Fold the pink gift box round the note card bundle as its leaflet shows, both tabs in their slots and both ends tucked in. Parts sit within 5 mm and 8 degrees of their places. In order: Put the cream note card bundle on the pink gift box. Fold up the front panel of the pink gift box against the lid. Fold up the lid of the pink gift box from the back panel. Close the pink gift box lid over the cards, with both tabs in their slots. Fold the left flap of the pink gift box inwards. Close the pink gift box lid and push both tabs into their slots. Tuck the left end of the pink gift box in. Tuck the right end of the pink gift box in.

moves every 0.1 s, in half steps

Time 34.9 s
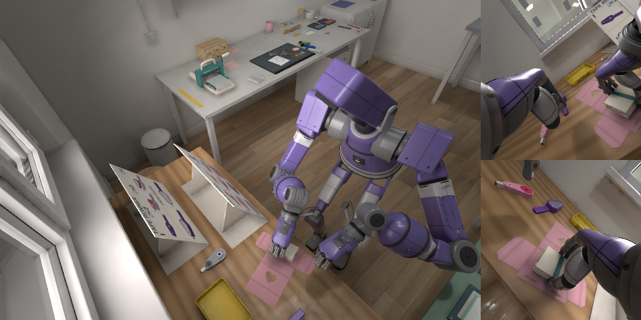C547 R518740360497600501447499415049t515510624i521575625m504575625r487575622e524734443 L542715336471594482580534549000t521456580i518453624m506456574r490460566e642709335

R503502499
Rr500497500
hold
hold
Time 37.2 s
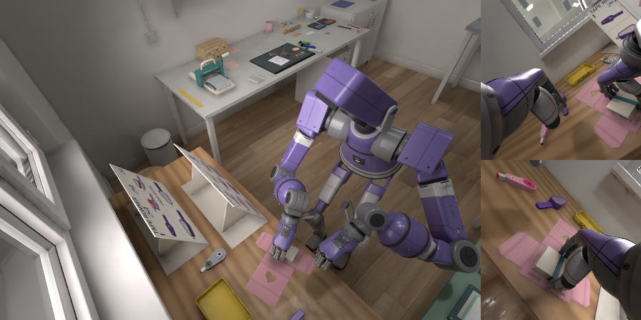C547 R518745360497600502448500415056t516507624i521579626m504578625r487578622e525735444 L542715336471594482580534549000t521456580i518453624m506456574r490460566e642709335

Rt499494500m500512500
Rt500499500
Rt500502500
hold
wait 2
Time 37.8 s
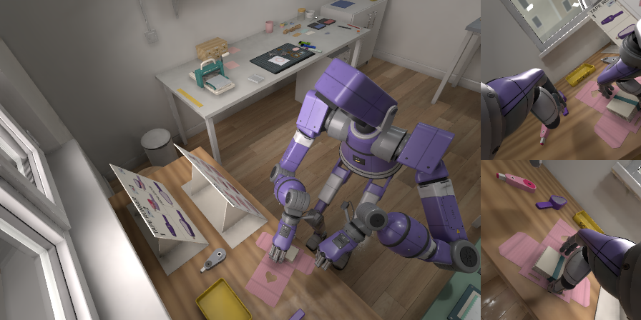C547 R518745360497600502448500415075t515501624i521592625m504592625r487593621e525735444 L542715336471594482580534549000t521456580i518453624m506456574r490460566e642709335

R500488500
R500468500e485486484
R487450490500494500500e459468479
R467444476501484498500e449454472
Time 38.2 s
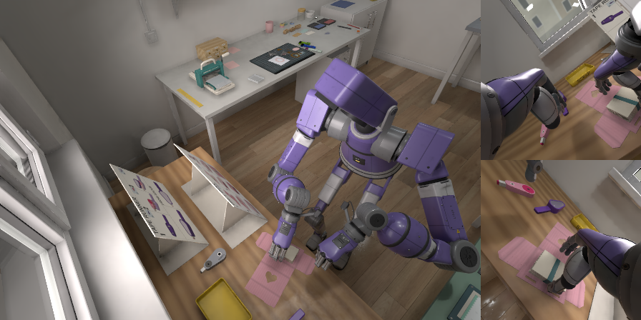C547 R518740360497600502448500414075t515501624i521592625m504592625r487593621e521731441 L542715336471594482580534549000t521456580i518453624m506456574r490460566e642709335

R448456461499474497500
R431476449497468497500
R433496450498468495500
R444500459497474497500
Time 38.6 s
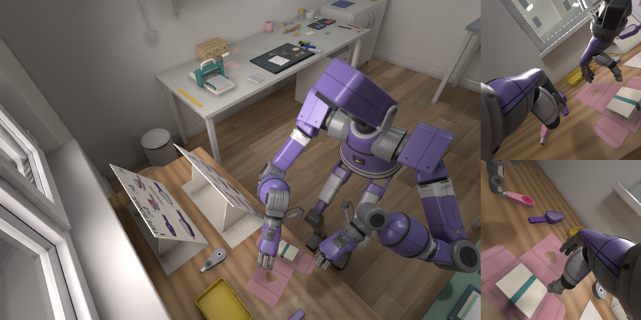C547 R504732349499600502469501405075t515501624i521592625m504592625r487593621e512722435 L542715336471594482580534549000t521456580i518453624m506456574r490460566e642709335

R465500475496484498500
R483500488
hold
hold
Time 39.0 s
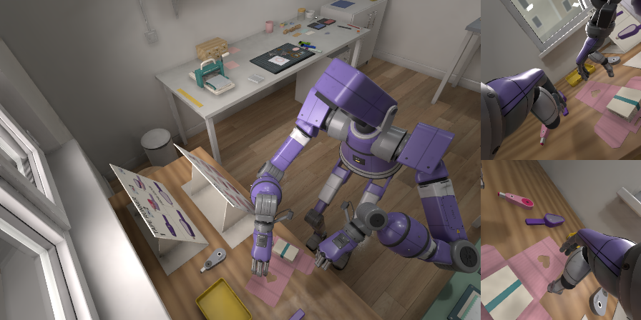C547 R500732346500600500476500403075t515501624i521592625m504592625r487593621e511719434 L542715336471594482580534549000t521456580i518453624m506456574r490460566e642709335

hold
Ri500501500m500499500
Rt500497500i499504500m500488498r500492500
Rt500492500i497509500m500468484r501468491
Rt500488499i495512498m502456462r502450468
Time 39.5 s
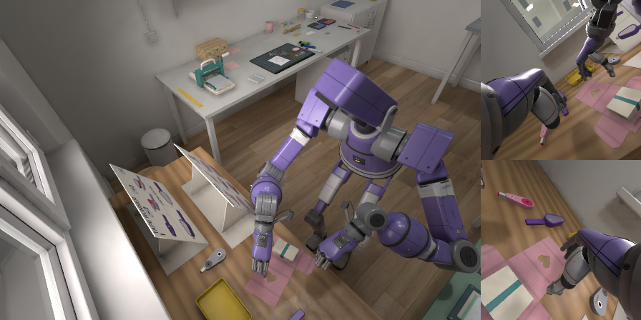C547 R500732346500600500476500403072t515496624i519599626m504568616r488572617e511720434 L542715336471594482580534549000t521456580i518453624m506456574r490460566e642709335

Rt500490499i495509498m502467457r503457452
Rt500494499m502484470r502479456
hold
Rm500499493
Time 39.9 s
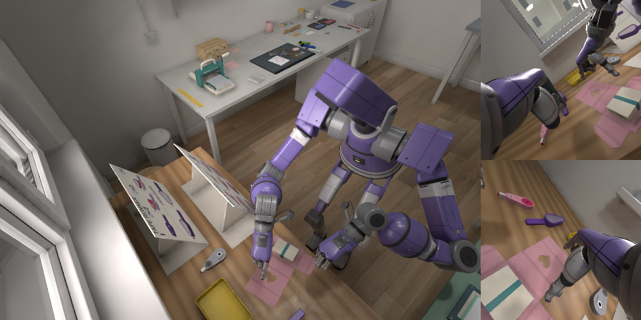C547 R500732346500600500476500403071t515488623i515606624m506544579r490540568e511720434 L542715336471594482580534549000t521456580i518453624m506456574r490460566e642709335

Rr500501497
Le494516508
Le484542526
Le474562543
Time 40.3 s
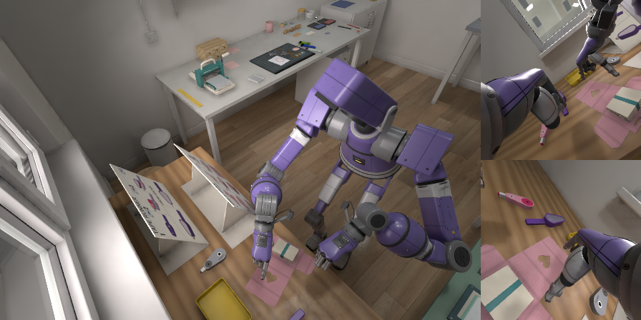C547 R500732346500600500476500403072t515488623i515606624m506544574r490541566e511720434 L542715336471594482580534549000t521456580i518453624m506456574r490460566e640714338

Le466566550
Le461566557
Le456560559
Le452554562
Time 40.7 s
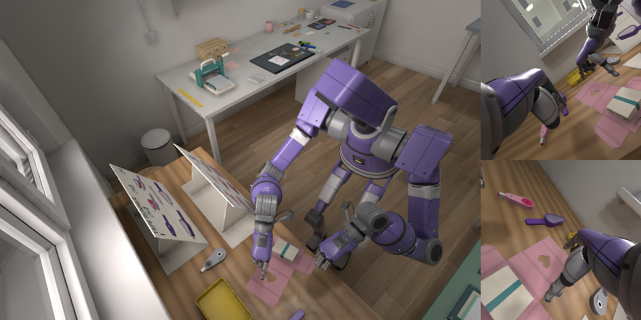C547 R500732346500600500476500403072t515488623i515606624m506544574r490541566e511720434 L542715336471594483580534549000t521456580i518453624m506456574r490460566e632727350

Le447548568
Le443542571
Le455528554
hold
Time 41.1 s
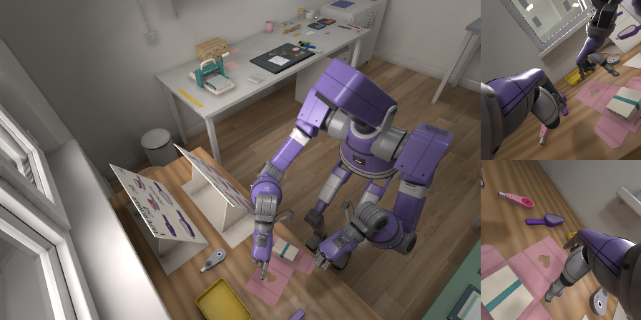C547 R500732346500600500476500403072t515488623i515606624m506544574r490541566e511720434 L542715336470594483580534549000t521456580i518453624m506456574r490460566e622736364

hold
hold
Re517510492
Re538522480
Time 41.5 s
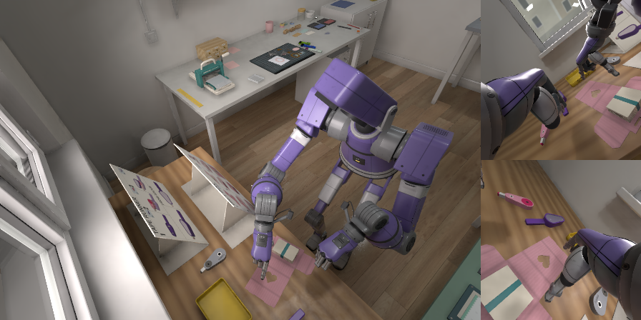C547 R500732346500600500476500403072t515488623i515606624m506544574r490541566e512720434 L542715336471594482580534549000t521456580i518453624m506456574r490460566e621736364

Re553526471
Re554524469
Re557520467
R500502500e539510476
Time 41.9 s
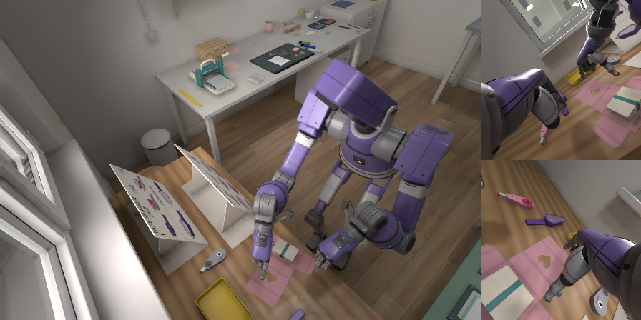C547 R500732346500600500476500403072t515488623i515606624m506544574r490541566e524726427 L542715336471594482580534549000t521456580i518453624m506456574r490460566e621736364

Re518502489
hold
hold
R500502491t500504501i500491502 L491510500496508498500
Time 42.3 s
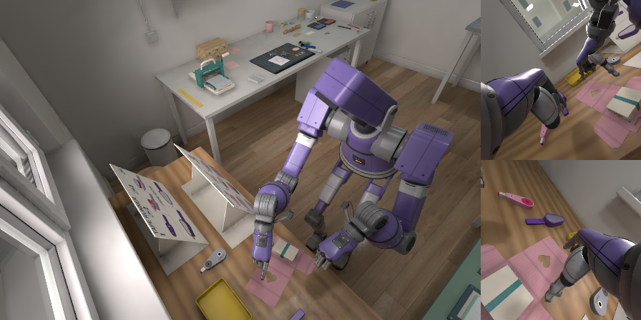C547 R500733346500600500476500403071t515488623i515605624m506544574r490541566e526726426 L542715336471594482581535548000t521456580i518453624m506456574r490460566e621736364

R497504483503500499500t500509502i500485502e485486493 L479518502492514498500
R494504475505498498500t500511501i500484498e473476492 L466528502487520499500
R489504471504500500500t500512500i500489493e470472489 L459534503484526497500
R490508465505500498500t500510496i500490486e474468484 L457538502484530497500
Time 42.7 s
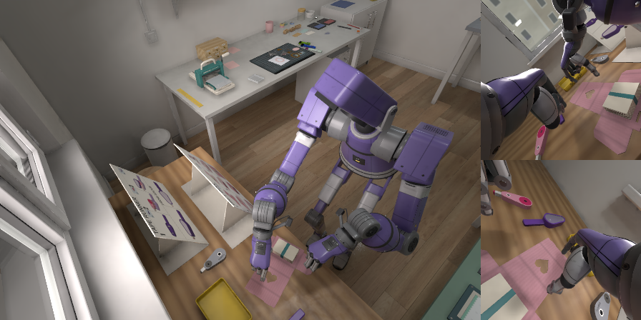C547 R499734341501600503476503403050t515500625i515587623m506544574r490541566e522722424 L535721336470593478587536533000t521456580i518453624m506456574r490460566e623737364

R489510457505500498500t500510491i501489485e475460478 L453538503483532499500
R487510452507500499500t501512483i502489489e480454471 L453540503481532498500
R487512452507500499500t501509485i501497495e492454464 L453542503481530498500
R488518453505500498500t501510490i501497499 L448548503481530498500
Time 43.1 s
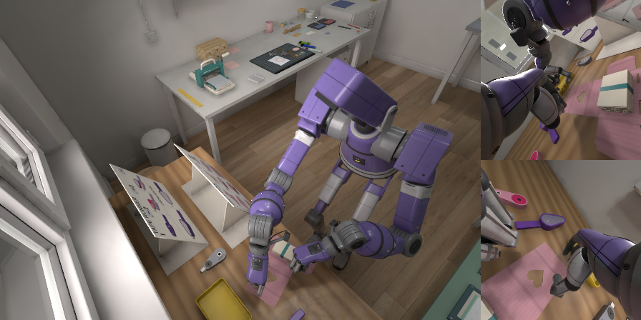C547 R496736330502599510476510403029t517515608i516575607m506544574r490541566e518712417 L524731336466590472593537504000t521456580i518453624m506456574r490460566e624735361

R489524456505500498500t499501501i500498500 L447558505483528499500
R491528461504500500500t499504501i501491498m500500498r500500498 L451570506489520499500
R494532471503500499500t500503499i500499500m501500500r500499500e505470476 L460572506
R497532483t500506496i500497499m500500499r500500499e496482489 L478560505
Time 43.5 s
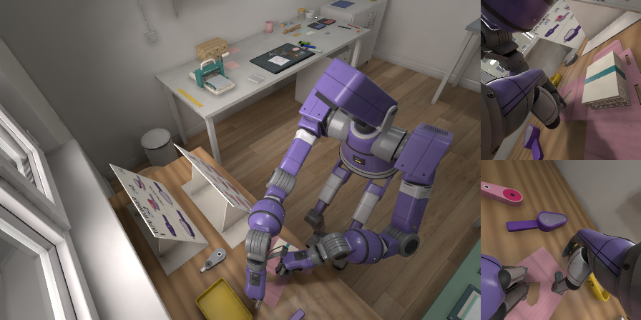C547 R494743323504599514477514404022t516520608i517570607m506544573r490540565e519703410 L514745337463588471593535491000t521456580i518453624m506456574r490460566e622735362

R498528490500500500500t500497498i499503501m500500501r500500501e495490498 L492542503
R500524496t501500500e496496500 L499520502
R499518497e497500503 Li499498501
R496512498e498502504 L500516500
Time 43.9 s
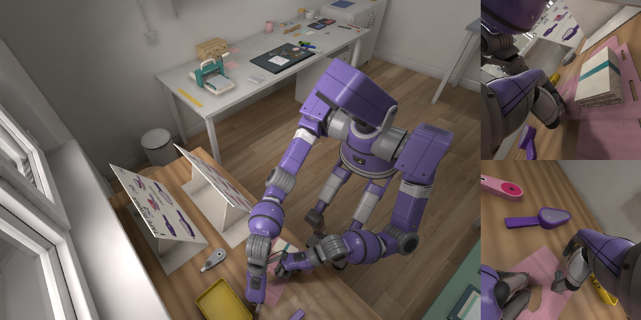C547 R494748322504599514477514404022t517521607i517572607m506544574r490540566e518702409 L513747338462588470592537491000t521456580i517453624m506456574r490460566e622736363

Rt500501500
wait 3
Li499498501
hold
hold
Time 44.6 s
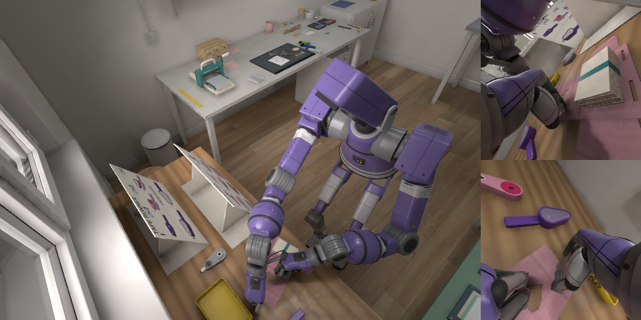C547 R494748322504599513477514404022t517521607i517572607m506544574r490540566e518702409 L514747338462588470592537491000t521456580i517452624m506456574r490460566e622736363

R496510498
R496518498 Li500499500
R499518502
R502514505 Li500501500
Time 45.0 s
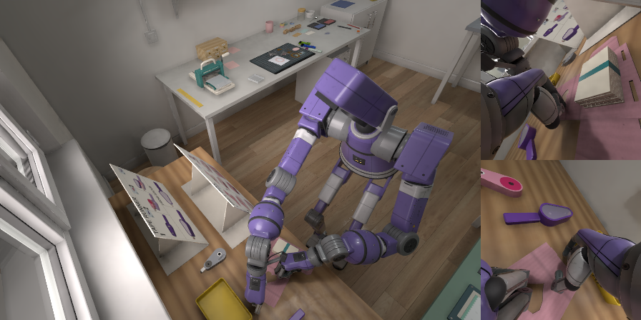C547 R494751322504599513477514404022t517521607i517572607m506544574r490540566e519703409 L513747338462588470592537491000t521456580i517452624m506456574r490460566e622736363

R504508506 Li500500501
R506504507
R505504509 Li500498501
R503504508
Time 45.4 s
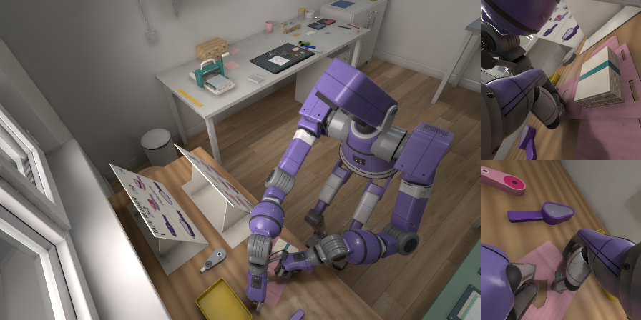C547 R495751324503599513477513404022t517521607i517573607m506544574r490540566e518706412 L514747338462588470592537491000t521456580i517453624m506456574r490460566e622736363

R502504505
hold
hold
R500502500
R502500501
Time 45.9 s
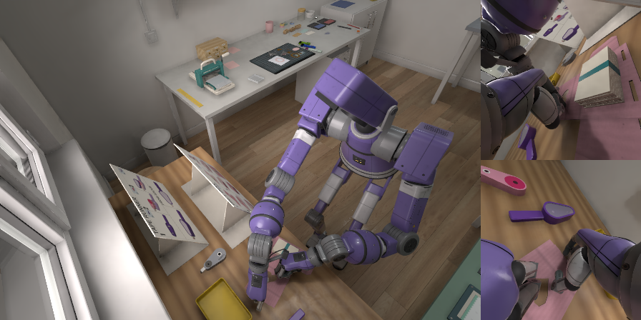C547 R495751324504599513476513404022t517521607i516574608m506544574r490540566e518706412 L514747338462588470592537491000t521456580i517452624m506456574r490460566e622736363

R500498500
R500494500i500498500
R500492500 Li500499500
R501490503i501497500
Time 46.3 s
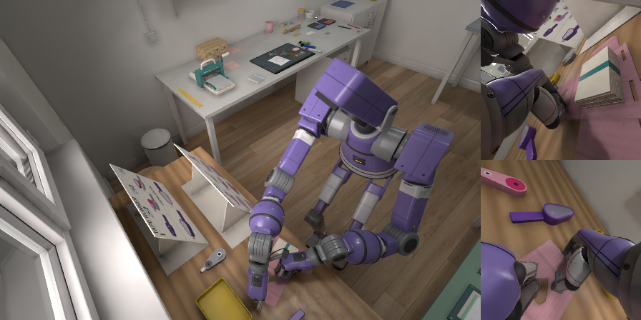C547 R495750325504599513476514404023t517521607i516575609m506544574r490540566e518706413 L513747338462588470592537491000t521456580i517452624m506456574r490460566e622736363

R503488503i501496499 Li499500500
R504484506 Li499499501
R504482506
R505488504i501494498
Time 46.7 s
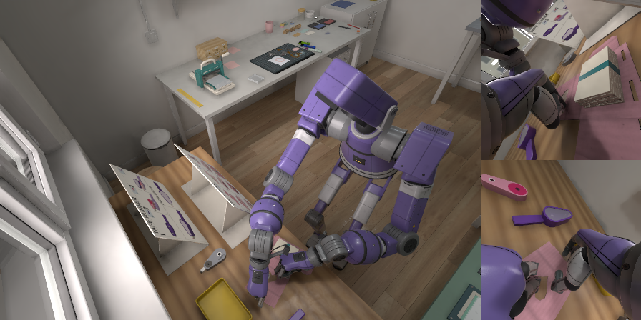C547 R496746326504599513476514404021t517521607i517571608m506544574r490540566e517707414 L514747338462588470592537491000t521456580i517453624m506456574r490460566e622736363

Ri500500499
R498502499i500502500 Li499498501
hold
hold
R492504488
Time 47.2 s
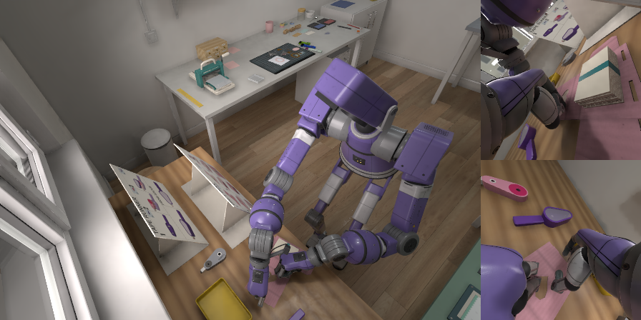C547 R496746326504599513477514404021t517521607i517573607m506544574r490540566e517707414 L514747338462588470592537491000t521456580i517452625m506456574r490460566e622736363

R486508478 Li500499500
R485508475
R486508483 Li500501500
R493504490
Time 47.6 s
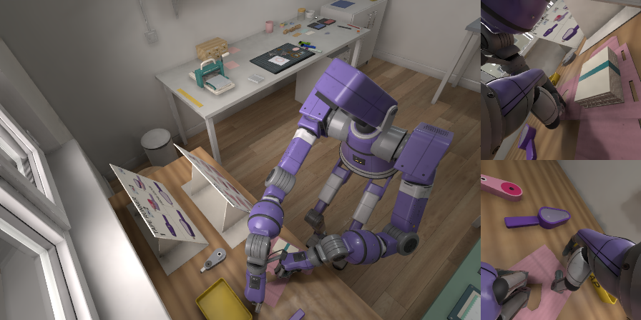C547 R493747322504599514477514404022t517521607i517573607m506544574r490540566e518702409 L513747338462588470592537491000t521456580i517452624m506456574r490460566e622736363

R497502497
Li500499500
hold
hold
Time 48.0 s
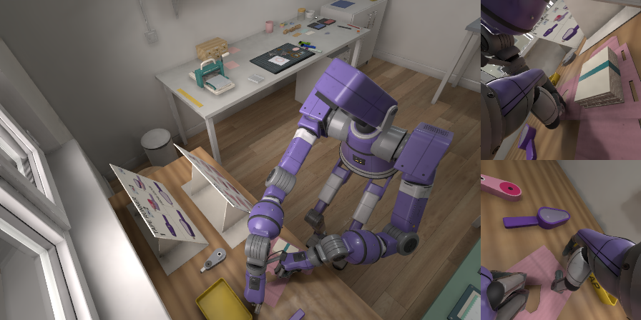C547 R493747322504599513477514404022t517521607i517573607m506544574r490540566e518701409 L513747338462588470592537491000t521456580i517452624m506456574r490460566e622736363

R497512501
R499522502 Li500501500
R501522503 Li500501500
R503514503
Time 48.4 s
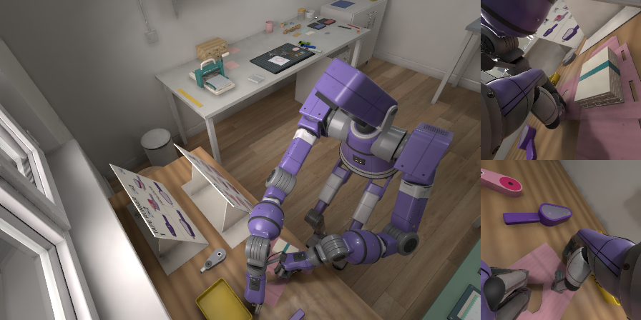C547 R493750322504599513477514404022t517521607i517573607m506544574r490540566e519703409 L513747338462588470592537491000t521456580i517452624m506456574r490460566e622736363

R504508506
R505504509
R506504511
R507504510
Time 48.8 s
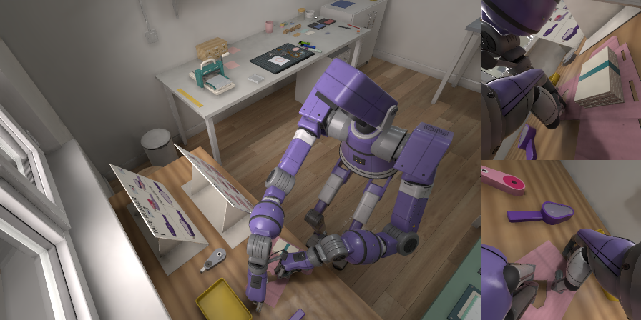C547 R494751324503599513477514404022t517521607i517573607m506544574r490540566e518706412 L513747338462588470592537491000t521456580i517452624m506456574r490460566e622736363

R504502506i499500501
hold
Ri500498500
Ri500497500
R500502500 Li500500499
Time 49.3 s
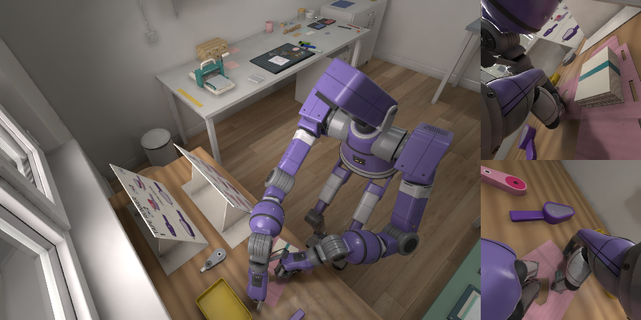C547 R495751325504599513476513404023t517521607i516575608m506544574r490540566e518707413 L513747338462588470592537491000t521456580i517452624m506456574r490460566e622736363

R501500503i500496500
R501496503i500496499 Li500501499
R500494500
R502490501i501494498 Li500503499
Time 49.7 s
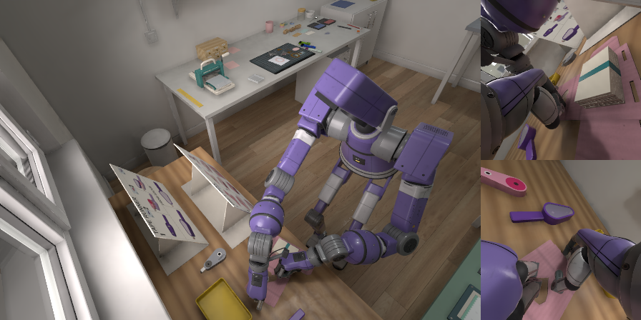C547 R495750325504599513476514404023t517521607i516575609m506544574r490540566e518707413 L513747338462588470592537491000t521456580i517452624m506456574r490460566e622736363

R503486503 Li501504499
R504484506i501493498 Li501505498
R506484507 L501516498500500496500i500502499
R505490504i501492497 Li501504498
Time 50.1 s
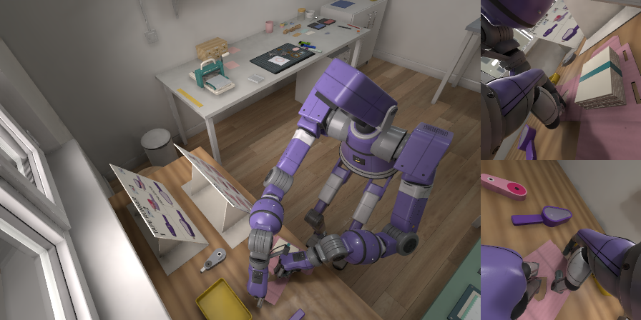C547 R496746326503599513476514404023t517521607i516575609m506544574r490540566e517707414 L513747338462588470592537490000t521456580i517453624m506456574r490460566e622736363

hold
Ri501492497
Ri501492497 L503518499i501509497
Li501506498
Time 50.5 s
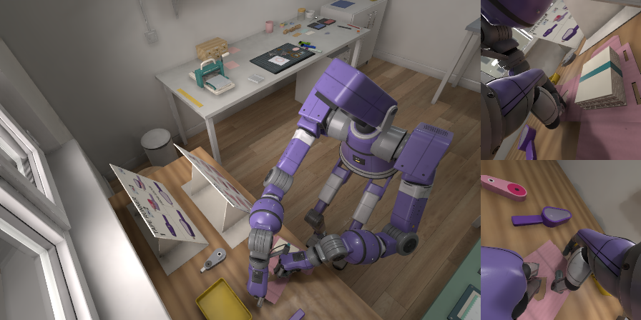C547 R496746326504599513476513404022t517521607i516573607m506544574r490540566e517707414 L513747338462587470592537490000t521456580i518454624m506456574r490460566e622736363

Ri501492498 Li502511496
Li502511495
R503500503502500501500 Li502510495
R507494510 Li502509495
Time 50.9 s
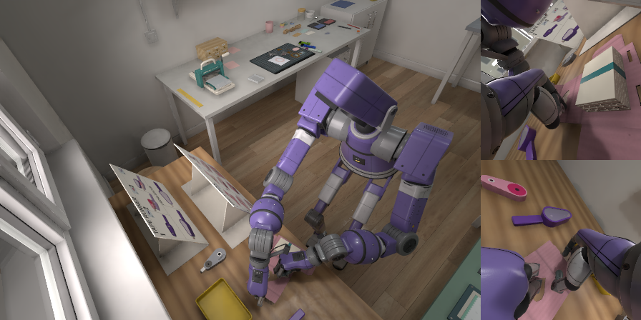C547 R496745327503599514476514404019t517521607i517568606m506544574r490540566e517707414 L513747338462587470592537490000t521456580i518457623m506456574r490460566e622736363

R510488516500502500500i501496499
R509486519i499504502 Li502509496
R507490523i499506502
R508496526497500501500
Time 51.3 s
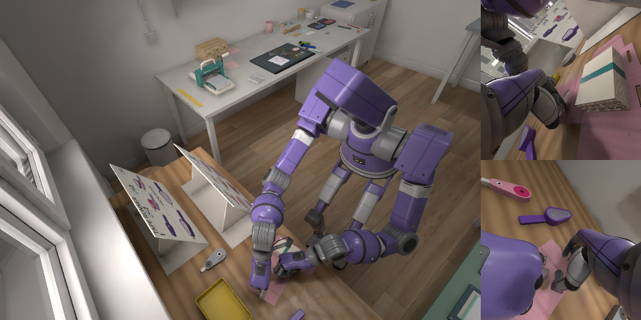C547 R498743331503599513475513404020t517521607i517570607m506544574r490540566e516711418 L513747338462587470592537490000t521456580i518458623m506456574r490460566e622736363

R507502527493500501500 Li502508496
R507508527493500501500e490528542 Li502507496
R505512527493500501500e485522544 Li501507496
R504512524493500501500e488520541 Li501505497
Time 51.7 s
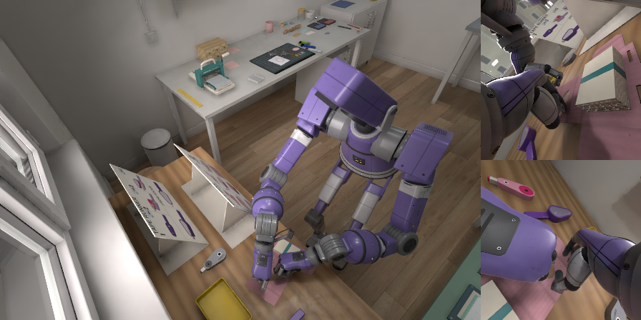C547 R500744337501600507475507404021t517521607i517572608m506544574r490540566e513717427 L513747338462587470592537490000t521456580i518457622m506456574r490460566e622736363

R505514522491500500500
R506516520491500500500 Li499508496
R507520519492500503500 Li500505498
R505522513 Li501506497
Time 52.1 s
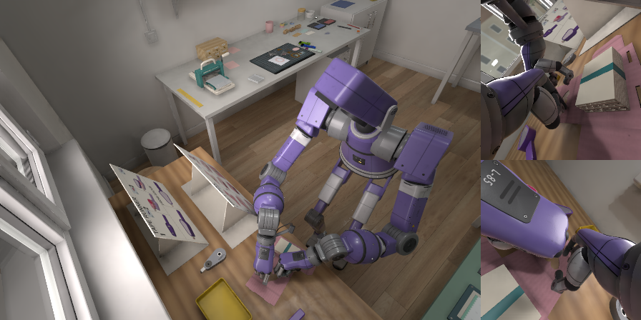C547 R501747341500600500475500403021t517521607i517572608m506544574r490540566e513722435 L513747338462588470592537490000t521456580i518458622m506456574r490460566e622736363

R505522509
R504516506
R503514503
hold
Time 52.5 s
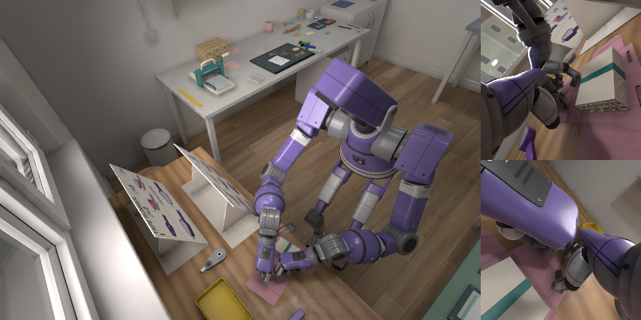C547 R502751343500600500475500403021t517521607i517572608m506544574r490540566e514725437 L513747338462588470592537490000t521456580i518458622m506456574r490460566e622736363

hold
Li501506497
hold
Li501507497
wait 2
